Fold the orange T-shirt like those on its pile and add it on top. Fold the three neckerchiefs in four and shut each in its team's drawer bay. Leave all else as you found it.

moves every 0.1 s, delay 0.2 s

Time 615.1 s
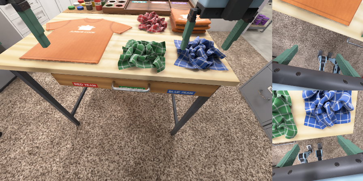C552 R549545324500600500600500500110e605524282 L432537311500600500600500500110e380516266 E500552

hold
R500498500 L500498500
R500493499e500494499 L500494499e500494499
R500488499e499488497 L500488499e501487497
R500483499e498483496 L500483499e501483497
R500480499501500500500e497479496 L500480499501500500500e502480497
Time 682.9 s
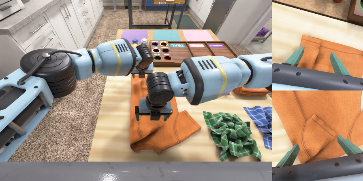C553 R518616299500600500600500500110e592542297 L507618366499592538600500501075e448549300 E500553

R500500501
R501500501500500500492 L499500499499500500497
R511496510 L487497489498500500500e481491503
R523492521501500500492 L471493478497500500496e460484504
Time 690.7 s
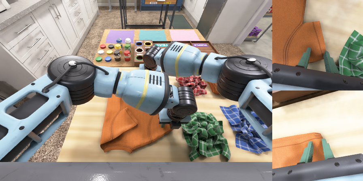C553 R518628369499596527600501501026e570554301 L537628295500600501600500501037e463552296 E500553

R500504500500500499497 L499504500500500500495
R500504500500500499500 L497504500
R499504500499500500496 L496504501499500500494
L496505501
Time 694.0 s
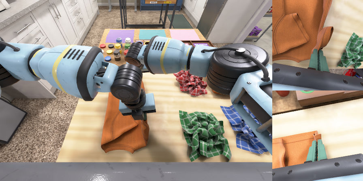C553 R504618367511591539599488501004e558547301 L506606295524597501597476502003e417539297 E500553

R489505499503500496500 L467514502500500492500
R490506499503500496500 L470516501500500492500
R490506500503499496500 L475516500500500492500
R492505500503499497500 L479515500500500494500
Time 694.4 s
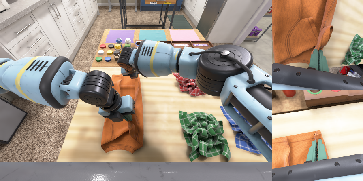C553 R498620367516588545598481501004e549548300 L490611295538593501593462502003e392547286 E500553

R494505500502500498500 L483514499500500496500
R495505500502500498500 L486513498500500497500
R495505500502499498500 L487512499500500497500
R495506499502499498500 L489512500500500496500
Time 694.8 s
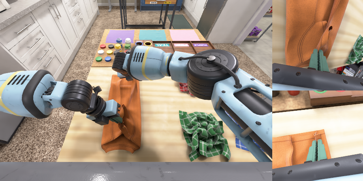C553 R495622367520585548597477501004e544551298 L482617294545589501589455501003e382551278 E500553

R496506499 L492512501500500496500
R499504500501500499500 L496508500
hold
hold
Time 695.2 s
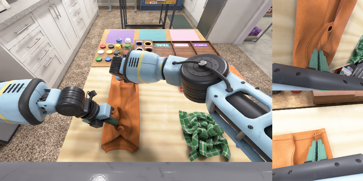C553 R493624367521584550597474501004e542552298 L478622294550587501587450501003e378554274 E500553

hold
hold
R498500500500500503508 L497499500500500504514
R497500500500500505520 L494498500500500508523e506491508
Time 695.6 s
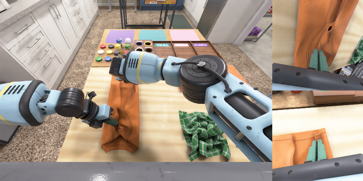C553 R493625367522583551597474501004e541552298 L477622294550587501587450501003e378554274 E500553

R497500500500500506500 L494497499500500509500e507489509
R495499500499500506500 L494496499499500509500
R492495499498500506500 L493492499500500509500
R490494498497500507500 L492489499500500509500
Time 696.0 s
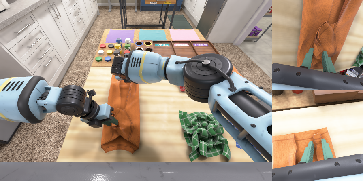C553 R492624366516585550598481502024e544552298 L475621294540592501592460501026e380551276 E500553

R490491499497501507500 L493487499500500509500
R493490499497501506494e502493501 L496488499500500510493
R499492499497500505500 L503492499500500510500
R505494499496500504493 L512496498499500510490
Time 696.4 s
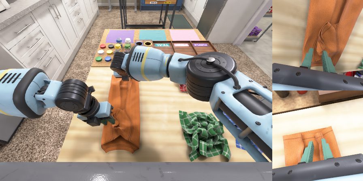C553 R488621366507589546600492501019e546550299 L472616294525597501597475502023e384545280 E500553

R510496498496500503500 L523498498499500511500
R513495499496500503496 L530498498500500511495
R513497499496500503500 L531498498500500511500
R513498499496500503500 L529499499500500510500e551492520
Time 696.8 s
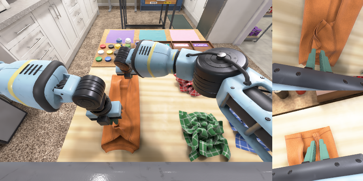C553 R492618365502591541600497502006e552549300 L481614293509600500600491502006e400543291 E500553

R511501499498500504500 L525503500500500508500
R510504499499500504500 L522509501500500506500
R507508498500500503500 L518515500500500504500
R505510499500500503500 L514518500500501504500
